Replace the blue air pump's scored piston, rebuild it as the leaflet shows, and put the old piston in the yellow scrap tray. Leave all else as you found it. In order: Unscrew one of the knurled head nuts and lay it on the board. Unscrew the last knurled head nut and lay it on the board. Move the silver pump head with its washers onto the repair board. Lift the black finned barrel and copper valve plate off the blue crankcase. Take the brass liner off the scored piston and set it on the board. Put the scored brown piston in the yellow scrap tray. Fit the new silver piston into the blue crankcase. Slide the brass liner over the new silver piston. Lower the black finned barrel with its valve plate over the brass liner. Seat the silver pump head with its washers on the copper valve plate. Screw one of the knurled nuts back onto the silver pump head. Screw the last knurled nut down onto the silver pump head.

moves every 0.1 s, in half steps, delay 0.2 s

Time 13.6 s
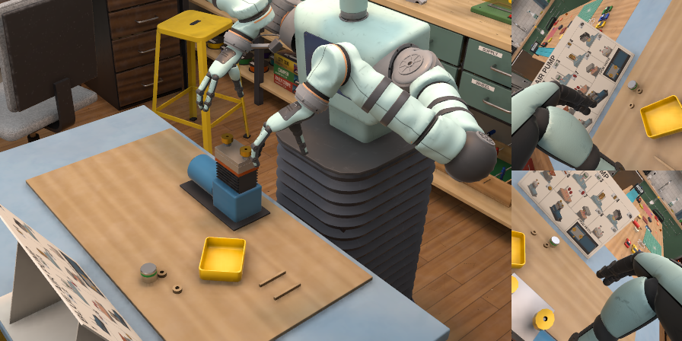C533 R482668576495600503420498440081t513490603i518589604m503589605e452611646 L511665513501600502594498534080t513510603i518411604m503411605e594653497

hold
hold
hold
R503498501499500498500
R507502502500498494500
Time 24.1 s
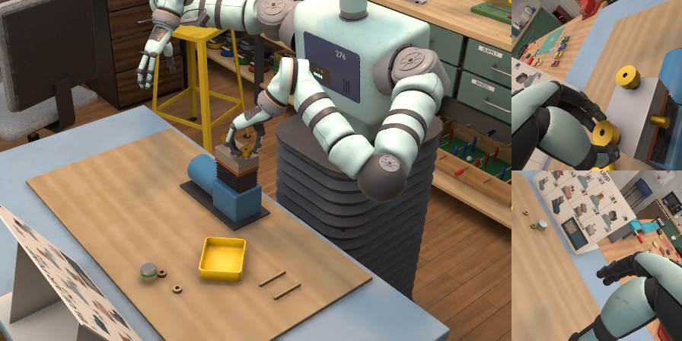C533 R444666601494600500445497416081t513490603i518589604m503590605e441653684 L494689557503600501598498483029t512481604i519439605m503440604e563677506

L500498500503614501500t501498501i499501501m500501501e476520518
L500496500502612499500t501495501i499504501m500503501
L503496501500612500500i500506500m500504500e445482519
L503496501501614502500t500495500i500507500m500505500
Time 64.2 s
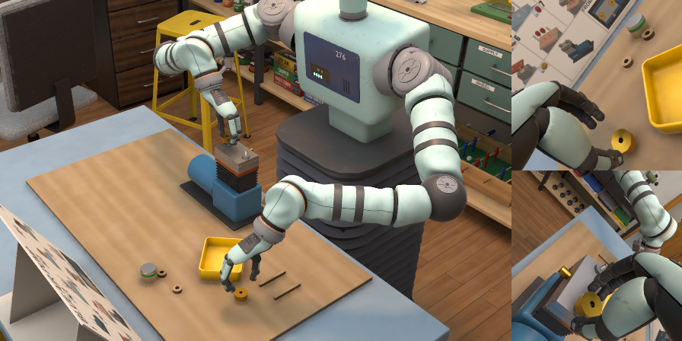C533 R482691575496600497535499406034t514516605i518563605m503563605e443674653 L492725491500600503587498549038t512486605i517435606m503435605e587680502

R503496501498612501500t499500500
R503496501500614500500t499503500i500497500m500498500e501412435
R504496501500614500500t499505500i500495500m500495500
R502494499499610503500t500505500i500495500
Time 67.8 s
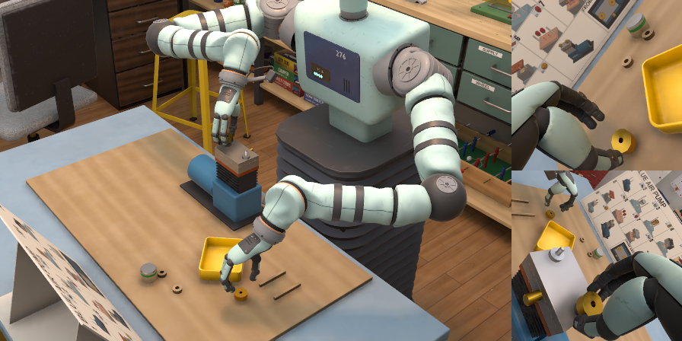C533 R484691575496600503427499432024t512521605i518558605m503557606e442653641 L492725491501600503587498549038t512486605i517435606m503435605e587680502

R499494503501524502500t501504499i500498499m500497499
R501496504502462499500t502510497i499496498m500496498e484562528
R502496506502412499500t502514496i499495498m500495498
R498498507499390498500t501513496i499494498m500494498
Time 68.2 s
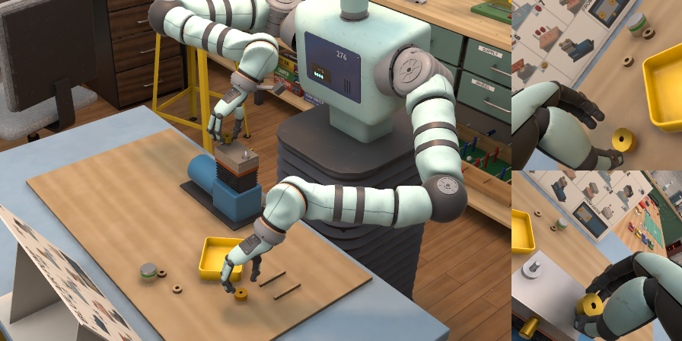C533 R485690574495600503422498438023t513522604i518557605m503557606e444646636 L493725491500600503587498549038t512486605i517435606m503435605e587680502

R499498504498384501500t500513497i500493498e495622579
R499498503498384501500i500492498
R499498503498384501500t498512497e511568534 L503496501
R498498501497384499500
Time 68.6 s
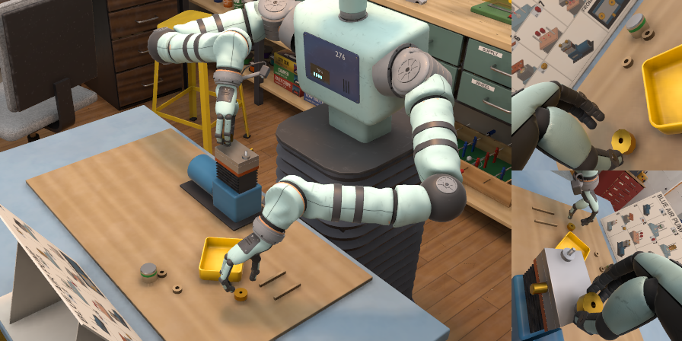C533 R483690575495600499495499400021t515523604i518557605m503556605e442670652 L492725491500600503587498549038t512486605i517435606m503435605e587680502

R498498501499384498500e514528477
R500498500499384498500
R500498500499384498500e513494440
R502496499499384498500
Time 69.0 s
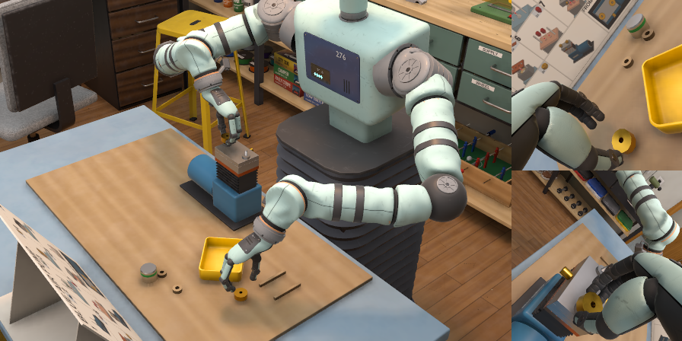C533 R481690574498600495574498433021t515523604i518557605m503556605e444676648 L492725491500600503587498549038t512486605i517435606m503435605e587680502

R502496499499390498500t498510498i500494499m501496499
R502496499499430498500t499504499i500498500m500499500
R504496499500480500500t501500500i500501500m500501500
R504496501501540502500t500499500i500501500m500501500e498520521
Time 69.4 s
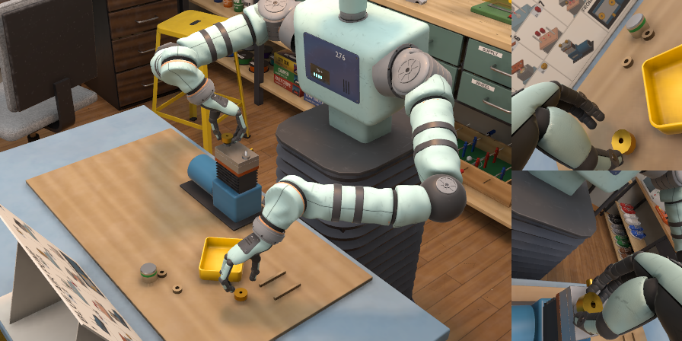C533 R481690573503600495600497499021t515523605i518557605m503556605e447670636 L492725491501600503587498549038t512486605i517435606m503435605e587680502

R503498501501588502500t499499500i500502500m500502500
R501498504498608501500t499499500i500503500m500503500
R501496504498614501500t500496500i500505500m500506500e489522566
R501496504497614499500t499495500
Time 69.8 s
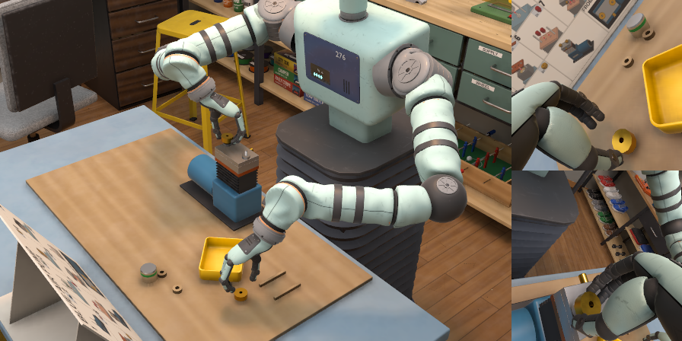C533 R481690573499600495585499448026t514520605i518559605m503558605e445675645 L492725491500600503587498549038t512486605i517435606m503435605e587680502

R501498502497612499500e489490539
R503498501500612500500t499498500
R503498501500614500500t499505500i499498500m500497500e490452487
R503496501498614501500t499507500i499496500m500495500
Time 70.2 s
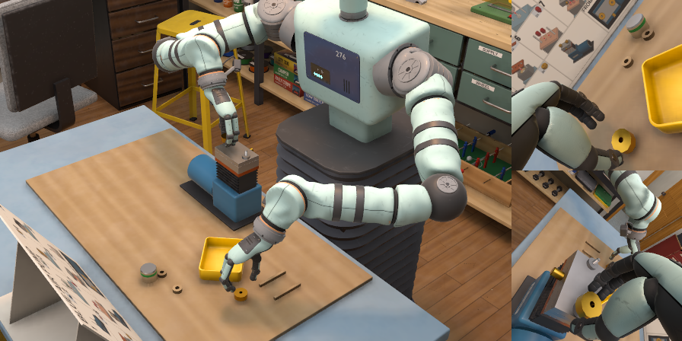C533 R482690575495600499504499400035t513515605i518563605m503563605e442671653 L492725491501600503587498549038t512486605i517435606m503435605e587680502

R503496503498612501500i500496500m500495500
R503496503500612500500t500506500i500496500m500494500
R501496502501608502500i500496500
R500494500501572502500t500503499i500499500m501499499
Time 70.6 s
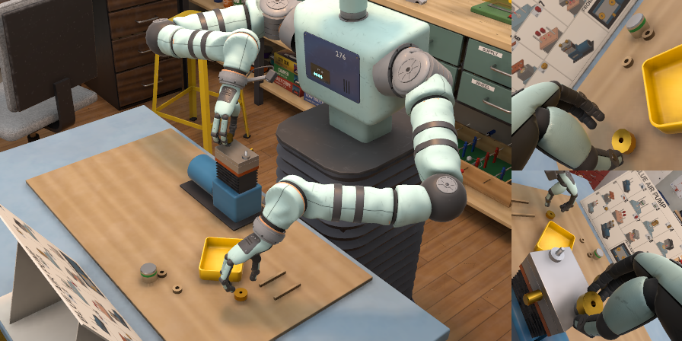C533 R484691575496600502435498424025t513522605i518560605m503558606e442652641 L492725491501600503587498549038t512486605i517435606m503435605e587680502

Rt501508498i500496499m501499499
R501496504502464499500t502514496i500494498m501497498e485558526
R502498506502412499500m500495498
R497498505500390500500t502514496i499493498m500493498
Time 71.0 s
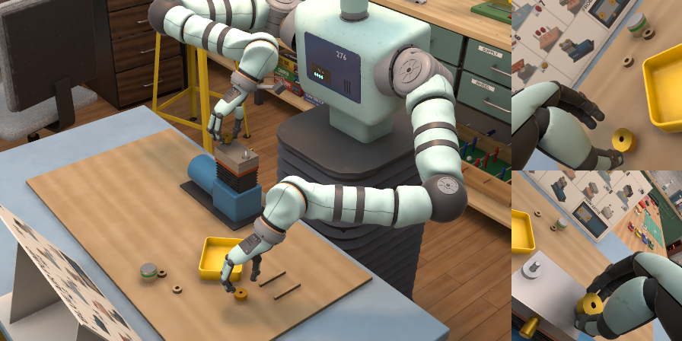C533 R485690574495600503428499431022t513524604i518557605m504558605e444645636 L493725491500600503587498549038t512486605i517435606m503435605e587680502

R497498503498384501500
R499498503498384501500t500513496e506598561
R499498503497384499500
R500498500499384498500e514550506
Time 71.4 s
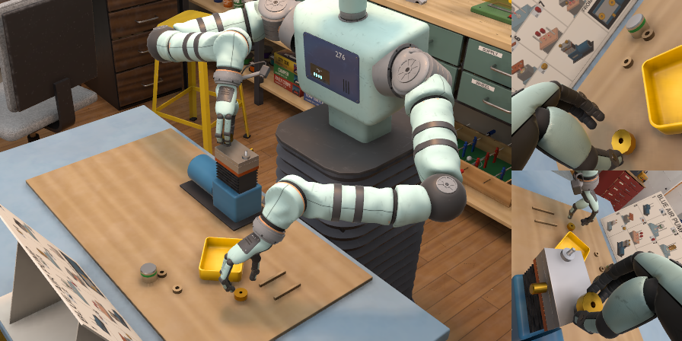C533 R483690575494600499495499400021t515524604i517557605m503557605e442670652 L492725491500600503587498549038t512486605i517435606m503435605e587680502

R500496500499384498500
R500498500499384498500t497514496e512510457
R502498499499384498500
R502496499499384498500
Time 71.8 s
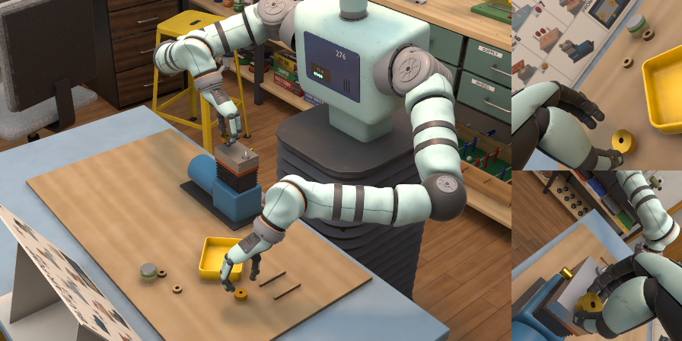C533 R481690574498600495574499433021t515523604i517557605m503556605e444676648 L492725491501600503587498549038t512486605i517435606m503435605e587680502

R502496499499388498500e517468426
R504496499499428498500
R504496499499474498500
R504496501500494500500
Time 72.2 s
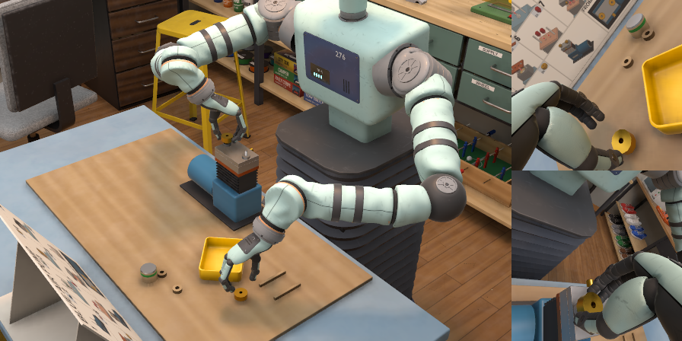C533 R481690573503600495600497500021t515523605i517557605m503556605e447671636 L492725491501600503587498549038t512486605i517435606m503435605e587680502

hold
R503498501t496514496i500493499m500496499
hold
hold
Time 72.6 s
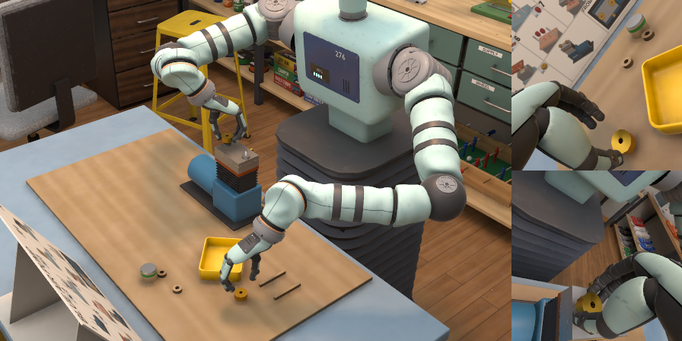C533 R481690573503600495600497503021t514523605i517557605m503556605e447670635 L492725491501600503587498549038t512486605i517435606m503435605e587680502

hold
R504498499500502500500t498512496i500494498
R504496499500512500500t499506498i500497499m500498499
R504498499500550500500t501500500i500501500m500501500
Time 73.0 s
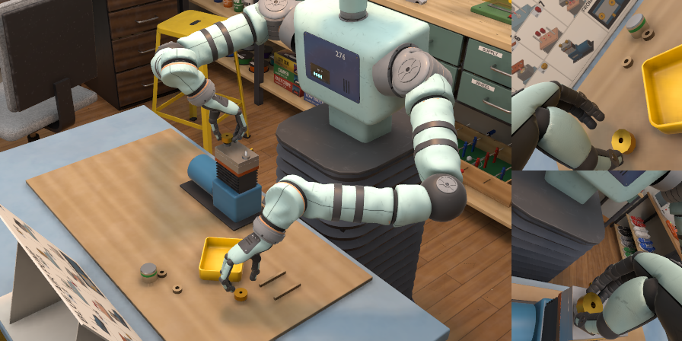C533 R481690573502600495600498501021t513523604i518556605m503556605e447670635 L492725491501600503587498549038t512486605i517435606m503435605e587680502

R504498499500590500500t500499500
R503496501500610500500t500499500i500502500m500502500e489534566
R501496504498614501500t501499500i500502500m500503500
R501496504498614501500t501497500i500504500m500505500e489504554
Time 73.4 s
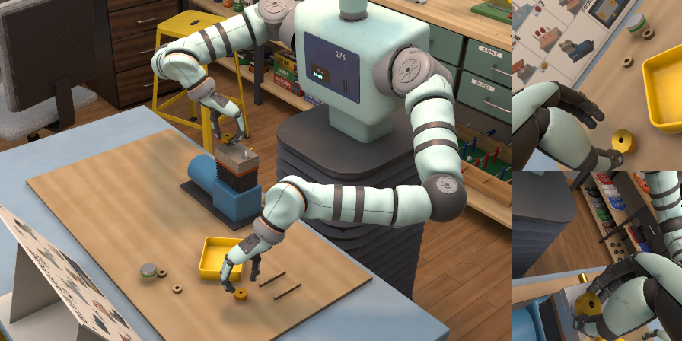C533 R481690573499600496584499446025t512520605i518558605m503557605e445675645 L492725491500600503587498549038t512486605i517435606m503435605e587680502

R503496503497612499500t501495500i500505500m500505500
R503498501497612499500t500496500i500503500e488470514
R503498501500614500500t499505500i500497500m500496500
R503496501500614500500e493432458
